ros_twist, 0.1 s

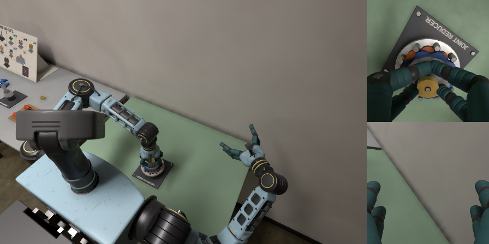R 519 -276 314, 66 72 -20, 72 -55 42, 112, tips 19 -66 131, 19 66 131, -19 66 131, -19 -66 131. L 358 43 95, 0 0 -100, -58 81 0, 0, tips 19 7 126, 19 -2 124, -19 -18 130, -19 18 130. Base. Camera -55 -334 997, 59 31 -75, 50 -87 3

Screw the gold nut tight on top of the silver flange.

right_twist: {linear: {x: 0.000, y: 0.000, z: 0.000}, angular: {x: 0.00, y: 0.00, z: 0.00}}
right_gripper: {position: 0.112}
right_thumb: {thumb_x: 0.000, thumb_y: 0.000, thumb_z: 0.000}
right_index: {index_x: 0.000, index_y: 0.000, index_z: 0.000}
right_middle: {middle_x: 0.000, middle_y: 0.000, middle_z: 0.000}
right_ring: {ring_x: 0.000, ring_y: 0.000, ring_z: 0.000}
left_twist: {linear: {x: -0.006, y: 0.013, z: -0.002}, angular: {x: 0.00, y: 0.00, z: -0.72}}
left_gripper: {position: 0.000}
left_thumb: {thumb_x: 0.000, thumb_y: 0.000, thumb_z: 0.000}
left_index: {index_x: 0.000, index_y: 0.000, index_z: 0.000}
left_middle: {middle_x: 0.000, middle_y: 0.000, middle_z: 0.000}
left_ring: {ring_x: 0.000, ring_y: 0.000, ring_z: 0.000}
cmd_vel: {linear: {x: 0.000, y: 0.000}, angular: {z: 0.00}}
